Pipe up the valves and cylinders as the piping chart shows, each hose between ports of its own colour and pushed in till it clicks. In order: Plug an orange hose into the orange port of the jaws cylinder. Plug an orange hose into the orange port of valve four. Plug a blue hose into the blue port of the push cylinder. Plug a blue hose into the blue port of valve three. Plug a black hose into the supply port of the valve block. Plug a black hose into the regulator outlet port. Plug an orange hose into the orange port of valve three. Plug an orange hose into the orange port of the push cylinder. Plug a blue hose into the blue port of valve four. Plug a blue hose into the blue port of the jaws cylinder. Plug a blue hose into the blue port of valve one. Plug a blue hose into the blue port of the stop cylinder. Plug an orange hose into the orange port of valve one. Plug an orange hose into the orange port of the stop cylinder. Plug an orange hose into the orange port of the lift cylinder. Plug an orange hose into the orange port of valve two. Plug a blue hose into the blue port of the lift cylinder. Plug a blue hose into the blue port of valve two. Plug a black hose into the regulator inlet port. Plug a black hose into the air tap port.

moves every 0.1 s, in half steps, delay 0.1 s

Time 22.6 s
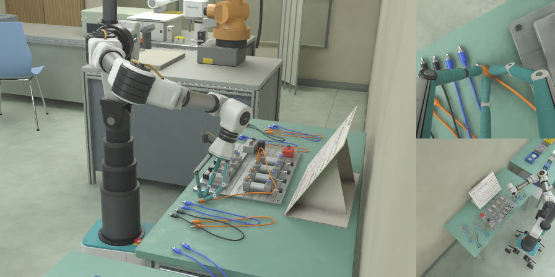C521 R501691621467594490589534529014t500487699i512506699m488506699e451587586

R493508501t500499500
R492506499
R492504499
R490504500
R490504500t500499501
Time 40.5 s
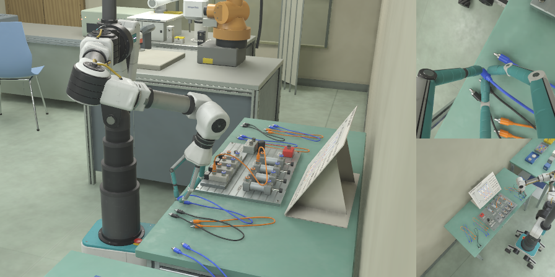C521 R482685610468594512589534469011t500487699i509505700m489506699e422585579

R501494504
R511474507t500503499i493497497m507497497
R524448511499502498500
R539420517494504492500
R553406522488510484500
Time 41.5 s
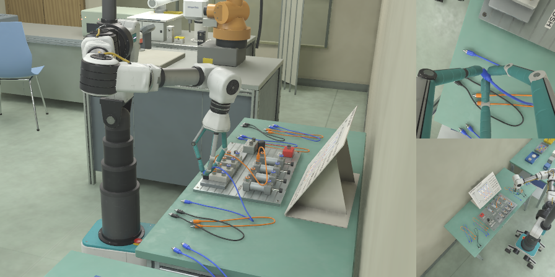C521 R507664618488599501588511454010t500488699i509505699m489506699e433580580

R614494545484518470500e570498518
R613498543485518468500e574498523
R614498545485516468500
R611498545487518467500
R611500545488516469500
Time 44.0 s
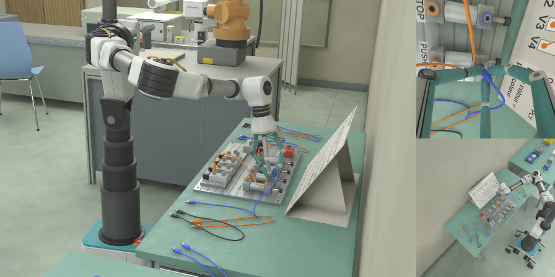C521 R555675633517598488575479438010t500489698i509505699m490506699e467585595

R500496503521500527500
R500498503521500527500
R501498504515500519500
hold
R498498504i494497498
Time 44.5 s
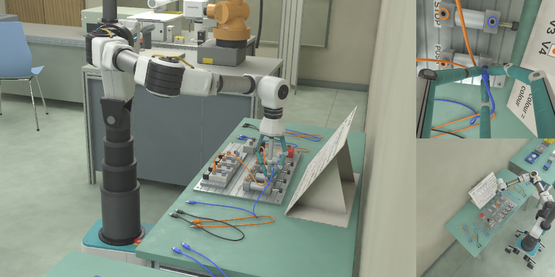C521 R555676634501600500577500436009t500489698i508504699m490505699e471585598

hold
hold
R498498507493500501500t500507497i488493495m512494495e511492507
R497500510487500503500t500514495i480488491m521489491
R497504510t500517493i476486488m525487489
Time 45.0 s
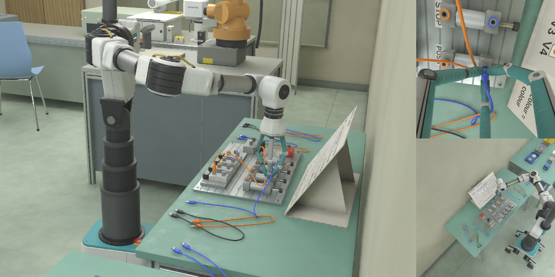C521 R555676634500600497577498436007t500490698i508504698m490505698e473584599

R498510507
hold
R497508502
hold
hold
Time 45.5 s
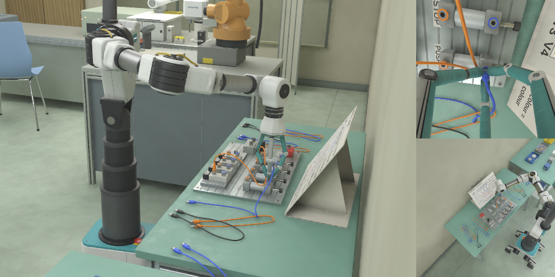C521 R555676635499600494577497436006t500492697i507504698m490505698e474584600

R495506504499500498500
R495508504499500496500
R494512502499500496500
R494516502
R495520504
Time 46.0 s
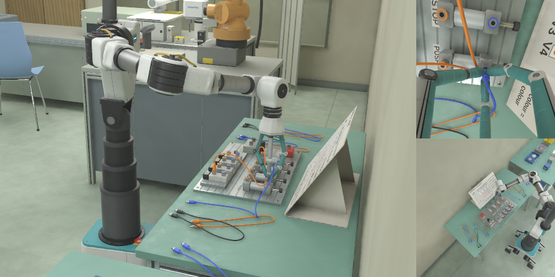C521 R555677635502600494577494436006t500492697i507504698m490505698e473584599

R497522502
R496522501
hold
hold
R497514502
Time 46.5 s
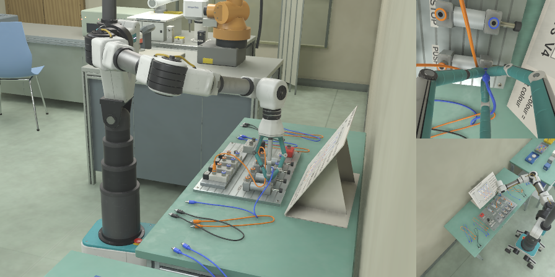C521 R555678635502600493577494436006t500492697i507504698m490505698e473585599

hold
hold
R497504502500500500500
R497498502t500511497i482489492m520489492
R497496502t500501500i494496497m508496497
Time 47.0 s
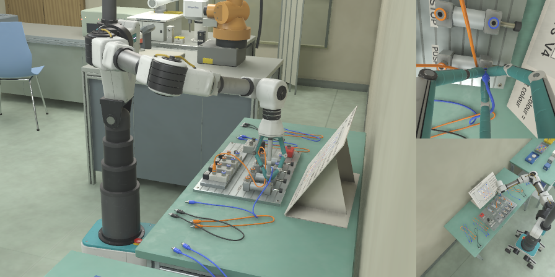C521 R555678635502600493577494436006t500491697i507504698m490505698e473585599

R497496502t500494502i505503501m498502501
R497494502t500493502i507504501m496504501
R497488502t500493502i507504501m496504501
R498474501t500497501i504502501m497502501
R498460501i501500500
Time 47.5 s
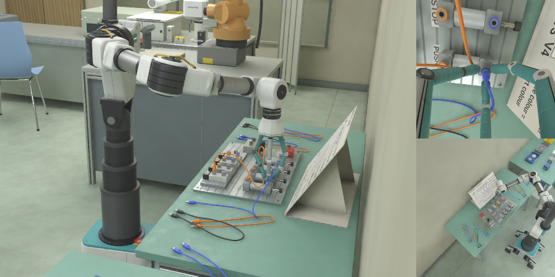C521 R554676635502600494577494436021t500483700i515509699m486509699e472584599

R500442503m500499500
R497428502i499500500
R482410496501498502500e483460488
R459406489501494504500e468454479
R427420481502488509500
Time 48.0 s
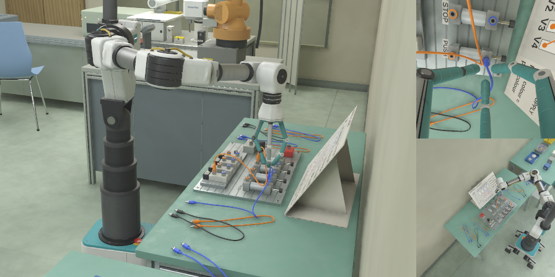C521 R552660634502600494578495437021t500483700i514509699m485508700e469577596

R399450475504480515500
R384476469506476518500
R380490467508476519500
R377496467508476519500
R377498470508474519500
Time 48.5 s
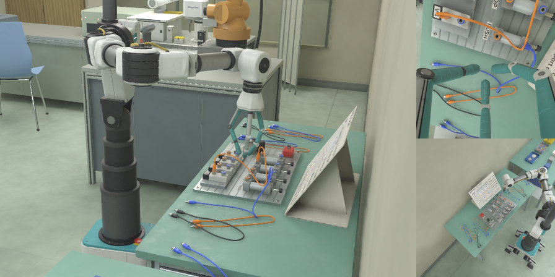C521 R527654627491600498587507452021t500483700i514509699m485508700e451575586

R378498468508474519500e417504469
R378502468510474520500e415506473
R382518470510476520500e415514476
R391542471510476520500e427520481
R417572479512476519500
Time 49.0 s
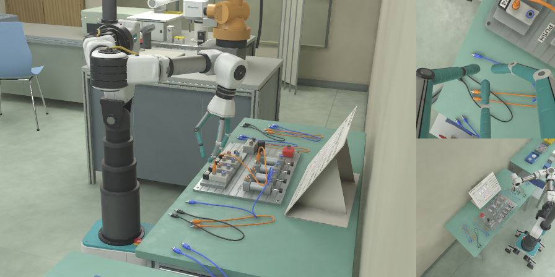C521 R499657619477597502593522471021t500483700i514509699m485508700e432578580

R445598485512476519500
R472616494510480515500
R489622499509484511500
R496602501
R497576502
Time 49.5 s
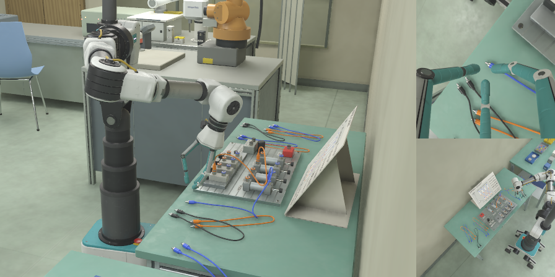C521 R491681617466594506593534486021t500483700i514509699m485508700e434585581

R498540501
hold
R500502503
hold
hold
R502504503498488501500t500503500i498499500m502499500
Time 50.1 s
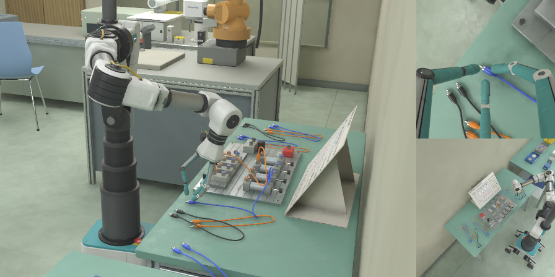C521 R491687617467594505593534487021t500483700i514509699m485508700e435587581

R507512502498476501500t500504499i496497499m505497499e526500507
R507518505498478501500t500502500i499499500m502499500
R502518503
R497516502
R494510502
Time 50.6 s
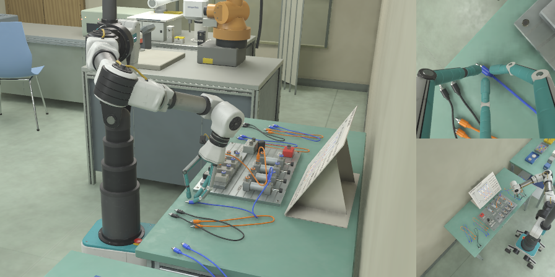C521 R492690617465594501594535497015t500486700i512507699m488506699e439587582

R494506502
R491504502
R491504502
R491504502
R491504502
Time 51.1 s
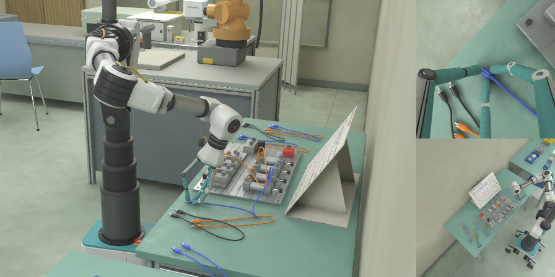C521 R491692617466594501594534497015t500487699i512507699m488507699e439588582

R488504501t500502500i498499500m503499500
R488504501t500504500i496498500m504498500
R490504500t500499500m505498500
R494504502i500500501m500500499
R494504502t500503499i495497498m506496497
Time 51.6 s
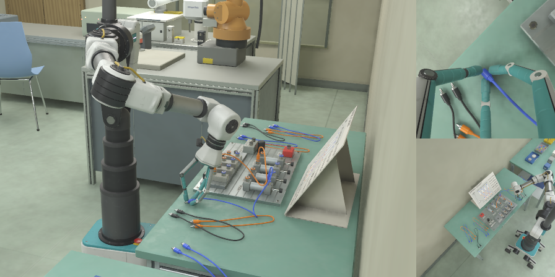C521 R490692617466594501594534497012t500487699i511506700m490506700e438588581

R494496502m505497498
R494486502
R497466502m506496498
R497452502
R500460503
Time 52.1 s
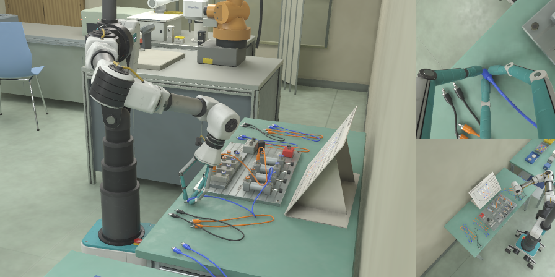C521 R489689617466594501594534497011t500488699i510506699m490506699e436587581

R497478502
R500492503
hold
hold
R505472509t500504499i494497498m506496498
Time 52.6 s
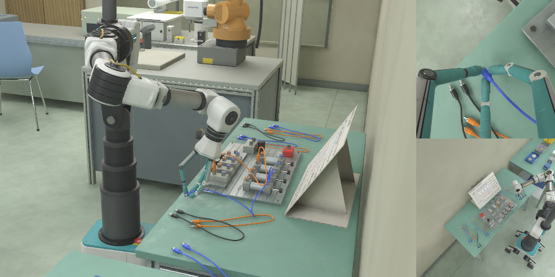C521 R489685617466594501594534497011t500488699i510506699m490506699e435586581

R509446518499502498500
R514414527495506491500i494496497
R516398533489514483500t500504499m507496498
R521388540486520476500e478466495
R526392549485524471500e485464497
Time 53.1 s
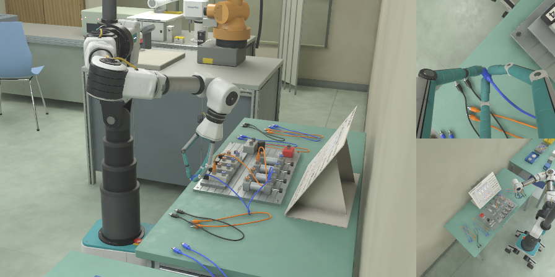C521 R493668623475597498596525489010t500488699i510505699m490505700e433581580

R537410563486526470500
R546430578486526470500
R556456591488526469500
R561476597490526467500
R562490599491526466500i494498498
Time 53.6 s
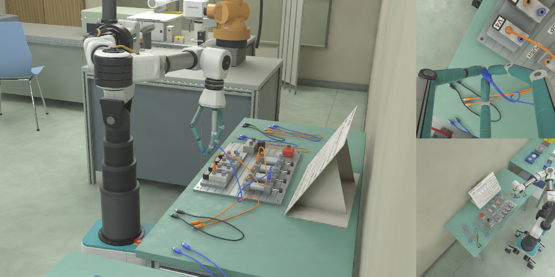C521 R506654639497600490595499468010t500488699i510505699m490505700e442576583

R562496601493526465500
R561508600494526464500e585506537
R560522595496524465500e581514538
R547552575497518474500e567532534
R531578552498512481500e545552525
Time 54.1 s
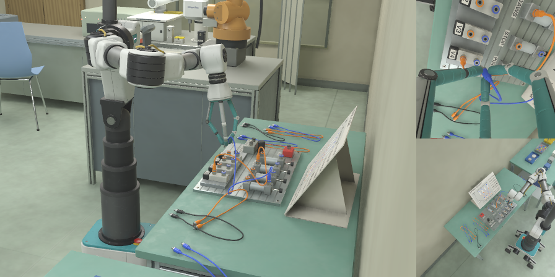C521 R521658659520597484584475452010t500489699i510506699m490505700e462578592

R513584526500506490500e520556512
R503568510e504538502
R498540504e495524497
Re493510495
hold
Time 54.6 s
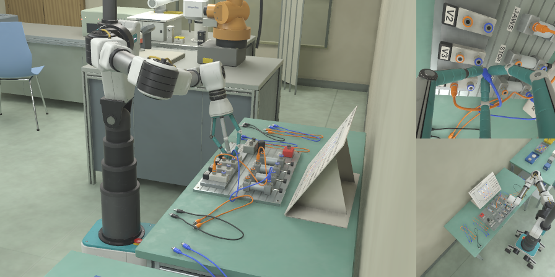C521 R523671662523596483581471449010t500489699i510506699m490505700e466586594

hold
hold
hold
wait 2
Rm508497497
hold
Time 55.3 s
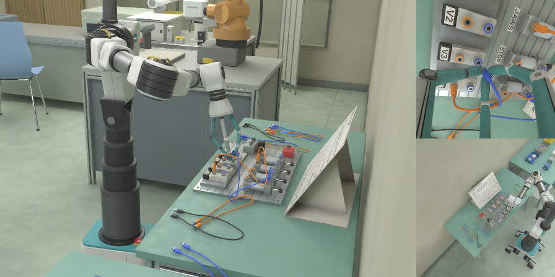C521 R523671662523596483581471449010t500489699i510506699m490505700e466586594

hold
hold
hold
hold
hold
hold
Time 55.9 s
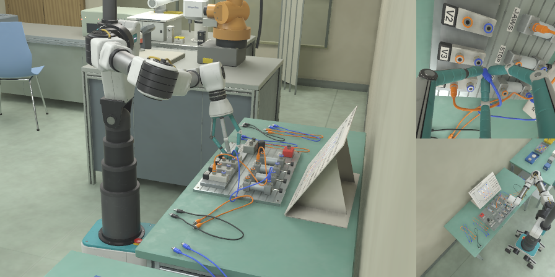C521 R523671662523596483581471449010t500489699i510505699m490505700e466586594

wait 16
Ri495497499m509498497
hold
hold
R497504502i493497497m507496497
R496514501
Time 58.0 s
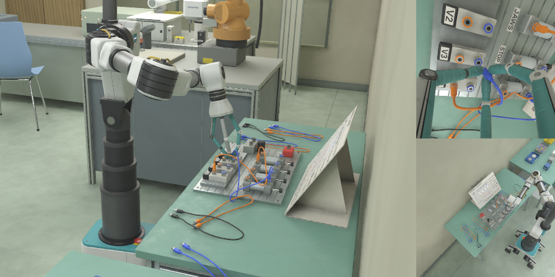C521 R523671662523596483581471449010t500489699i511505700m491506699e466586594

R496518501
R497516502
R497510502
hold
hold
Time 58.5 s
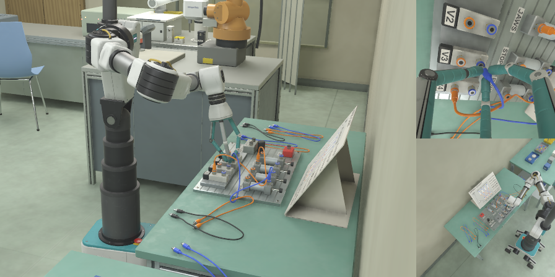C521 R523675662523596483581471450010t500489699i510505699m491506699e466588594

hold
R500500503504500505500
R500498503509500511500
R501498502514500517500
R501498502517500525500
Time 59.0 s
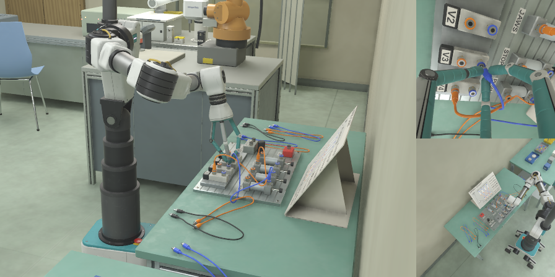C521 R523675662520597486582476449010t500490698i510506699m490506699e465587594

R503498500521500530500
R504498502521500530500m507496498
R502498503516500520500
R498498504507500509500i494496498
hold
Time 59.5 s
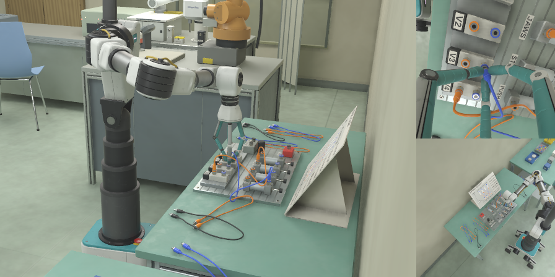C521 R522675663501600500585499447009t500490698i510506699m490506699e465585593

hold
hold
R495500507492500493500t500504498i491495497m509494496
R492500509486500488500t500511496i483491493m517490492
R493506511t500517493i476486489m525486488
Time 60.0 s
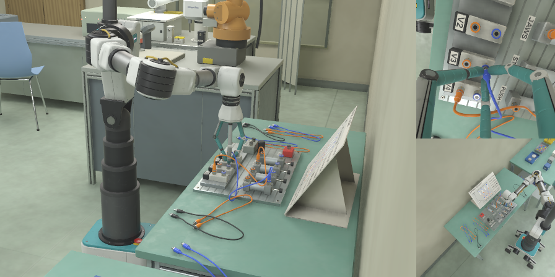C521 R522675663503600498585497447008t500491698i509505699m491505699e465586594

R495512507493500495500i475486488m525486488e501504502
R498512504e499502498
Re498498497
R497508502500500500500i476486489
R497506502
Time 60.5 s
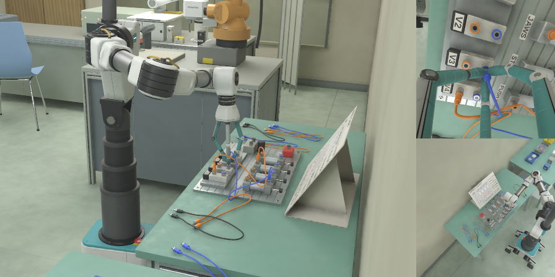C521 R522676663506600493584491447006t500493697i509505698m491505699e467585594

hold
hold
R495506504499500496500
R495506504497500492500
R495510504497500492500
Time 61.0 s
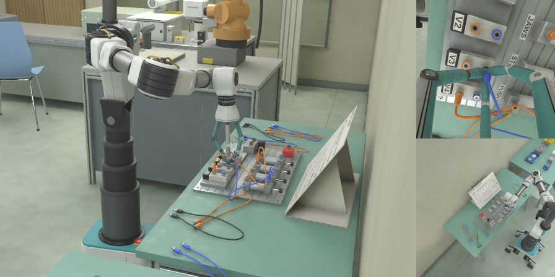C521 R522676663508599493584490447006t500493697i509505698m491505699e466586594

R495516504
R497520502
R497524502
hold
hold
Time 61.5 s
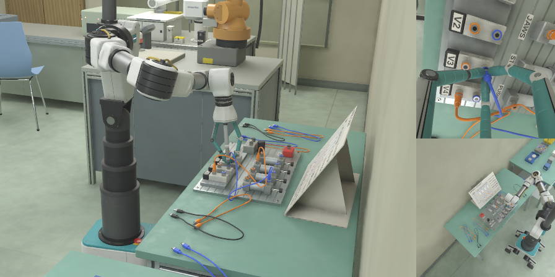C521 R522678663511599492584486448006t500493697i508506698m491505698e466587594

R497514502
hold
hold
R498506501t500513496i479487491m523487490
R500498503500500500500t500504499i489493496m512493495
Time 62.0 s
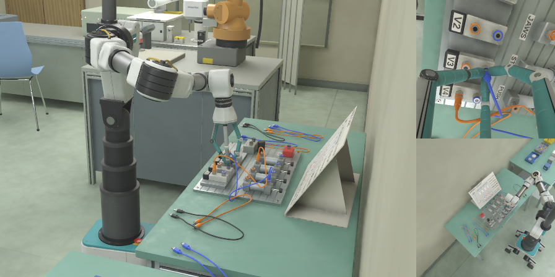C521 R522678664511599492584486448006t500493697i508506698m491505698e466587594

R500496503t500494502i501500500m500501500
Rt500491502i505503501m495503501
R498494504t500491502i506503501m495504501
R498488504t500496501m496503501
R498474501m499501500
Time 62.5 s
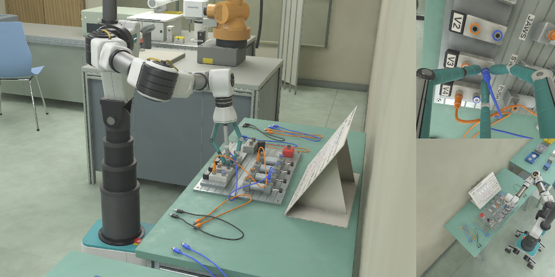C521 R522677664511599492584486448020t500483699i514508699m486508700e466587594

R498460501t500501500i500500501
R498442501i499500500
R500428503i499500500
R500406503e491452495
R497386500e484438492
